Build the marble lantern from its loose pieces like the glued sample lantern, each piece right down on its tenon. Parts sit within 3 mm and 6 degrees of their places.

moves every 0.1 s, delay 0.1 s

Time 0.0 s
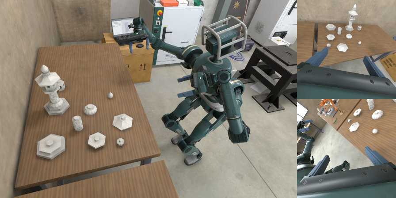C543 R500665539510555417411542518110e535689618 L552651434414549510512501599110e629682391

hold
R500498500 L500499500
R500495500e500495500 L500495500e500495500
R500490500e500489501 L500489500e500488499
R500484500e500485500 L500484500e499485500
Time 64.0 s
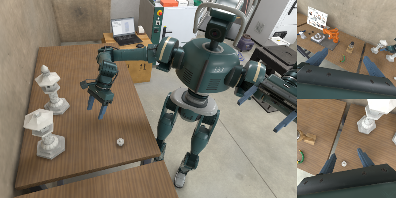C543 R456667394473591469425500566067e456641479 L588598343428549451444501583110e674629360

R525544508500493500500
R526545508500492500500
R526545508500491500500
R526545508500491500500
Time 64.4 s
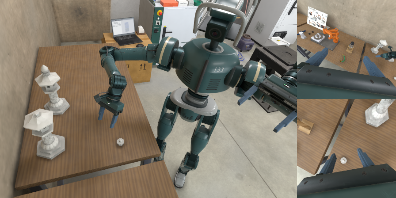C543 R467686397477591467418500557067e457644486 L588598343428549451444501583110e674629360

R526545508500492500500
R526545508500492499500
R522541507500494499500
R516534506500496500500
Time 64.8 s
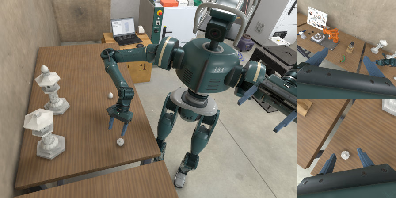C543 R479706400482592464411500546067e459649488 L588598343428549451444501583110e674629360

R510525504
R505516502
R502508500
R501504500
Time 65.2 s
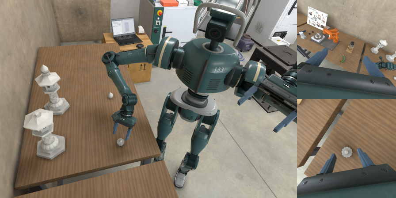C543 R483716401482591464410500544067e460654488 L588598343428549451444501583110e674629360

R500502500
R500501500
hold
hold
R500507498
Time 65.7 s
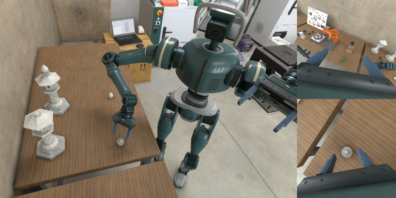C543 R483717401482591464410500544067e461655488 L588598343428549451444501583110e674629360

R499515497
R499520497
R499521497
R500519498e502506496
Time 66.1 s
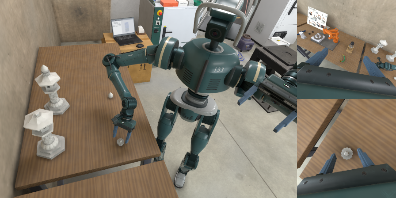C543 R483723400482591464410500544067e461658487 L588598343428549451444501583110e674629360

R500514499
R500507499
hold
hold
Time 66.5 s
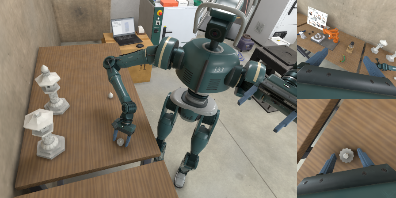C543 R482729399482591464410500544067e462660486 L588598343428549451444501583110e674629360

R500500500500500500460
R500500500500500500460
R500500500500500500460
R500500500500500500460
R500500500500500500460
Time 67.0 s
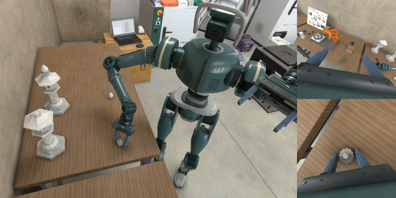C543 R482729399482591464410500544048e462660486 L588598343428549451444501583110e674629360

R500500500500500500460
hold
hold
R498491500
R495480499
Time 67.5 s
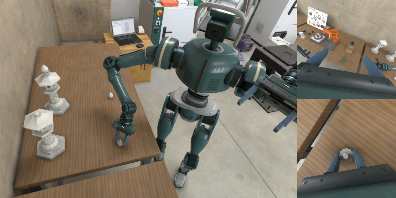C543 R482729399482591464410500544039e462660486 L588598343428549451444501583110e674629360

R485470497500501500500
R475464496500502500500
R467464495500503500500
R463464494500504500500
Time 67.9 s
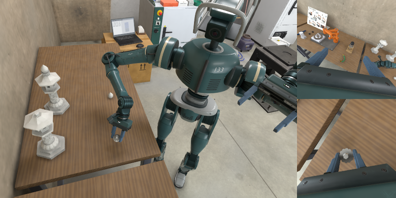C543 R476717399482591464411500545039e460653488 L588598343428549451444501583110e674629360

R463464493500504500500
R462464493500504500500
R462465494500504500500
R462465494500505501500
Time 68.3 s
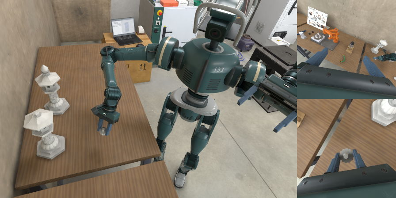C543 R459701396480592465414500551039e458646489 L588598343428549451444501583110e674629360

R462464494500505501500
R462464494500505500500
R462465494500505500500
R463465494500505501500
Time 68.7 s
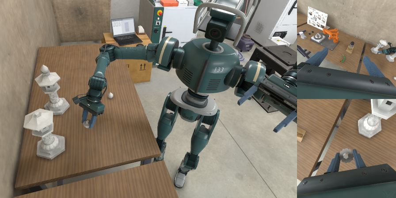C543 R442685394477592467418500557039e457643487 L588598343428549451444501583110e674629360

R462465494500504501500
R462465494500504500500
R460467494500505500500
R458471493500504501500
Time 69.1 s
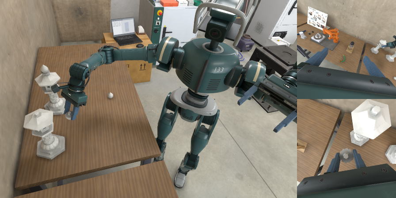C543 R425669393475592468422500562039e456641479 L588598343428549451444501583110e674629360

R454477492500504501500
R453484492499504501500
R457491493
R464496495500501502500
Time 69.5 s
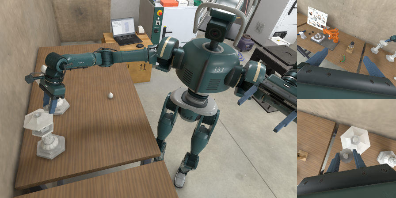C543 R405659390474592470425501567039e456637465 L588598343428549451444501583110e674629360

R476501496
R488504498
R494504499
R497503499
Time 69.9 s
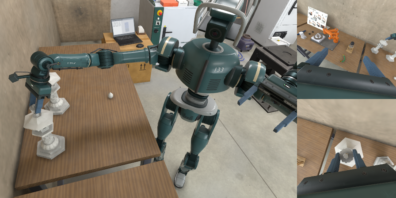C543 R394659389473591470426500567039e458634457 L588598343428549451444501583110e674629360

R498502499
hold
hold
R500500500
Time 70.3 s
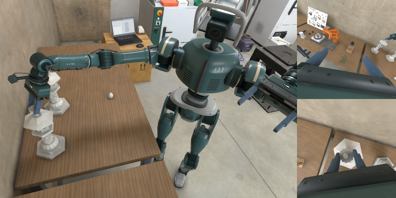C543 R393660389472591470426500567039e458634456 L588598343428549451444501583110e674629360

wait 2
R500501500
R500503500500500499500
R500504500
R500505500
R500505500
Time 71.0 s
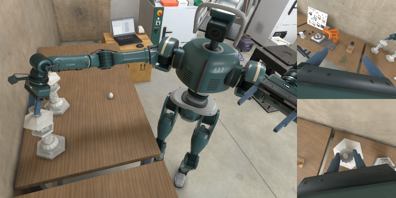C543 R393661389473591470426500567039e458634456 L588598343428549451444501583110e674629360

R500505500
R500506500
R500506500
R500505500
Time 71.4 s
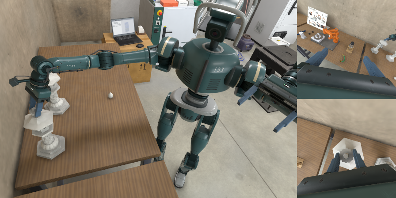C543 R393664389473591470426500567039e458635457 L588598343428549451444501583110e674629360

R500505500
R500506500
R500506500
R500508500
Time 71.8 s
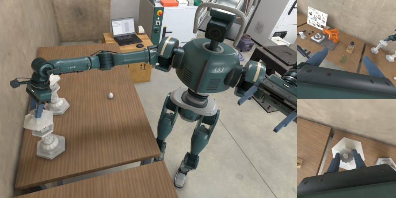C543 R393665389473591470426500567039e458636457 L588598343428549451444501583110e674629360

R499501500500500500500
hold
hold
hold
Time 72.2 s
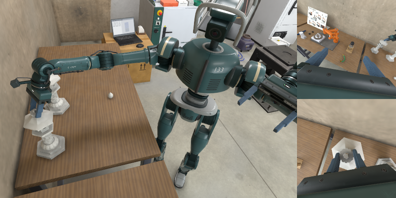C543 R393665389473591469426501567039e458636458 L588598343428549451444501583110e674629360

hold
hold
R500501500500500499521
hold
hold
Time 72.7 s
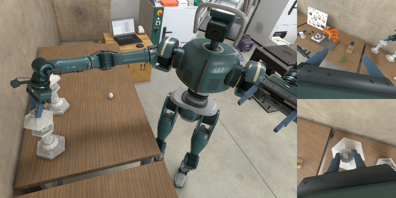C543 R393665389473591469426501567043e458636458 L588598343428549451444501583110e674629360

hold
hold
hold
R500490500 L500500500506496504500
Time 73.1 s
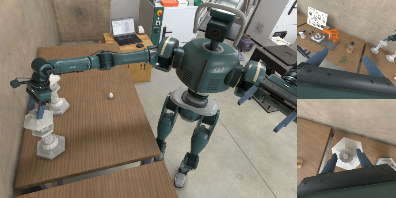C543 R393666389473591469426501567060e458636458 L588598343428549451444501583110e674629360

R501480501 L500500500512492509500
R503475505 L500500500514490511500
R506476512501502500500 L500500500516488512500
R513484524500507500500 L500500500518487513500
